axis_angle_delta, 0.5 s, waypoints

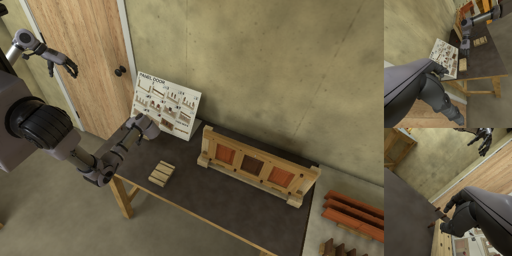R 473 -95 103, 25 35 -90, 8 92 38, 13, tips 15 27 124, 22 66 126, 5 44 74, -11 40 66, -27 38 60. L 440 260 373, 0 1 -100, -50 87 1, 96, tips 15 12 123, 26 -105 124, 5 -106 125, -16 -106 122, -40 -102 103. Base. Camera -192 -777 1141, 60 29 -74, 45 -89 2

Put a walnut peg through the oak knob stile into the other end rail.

right position: 2.0 3.4 -2.9; rotation: -0.11 -0.82 0.57 26.5; gripper: 1.3; thumb: 0.0 0.1 0.0; index: 0.0 0.0 0.0; middle: 0.0 0.0 -0.1; ring: 0.0 0.0 0.0; little: 0.0 0.0 -0.1
left position: 0.0 0.0 0.0
base: 0.0 0.0 0.0
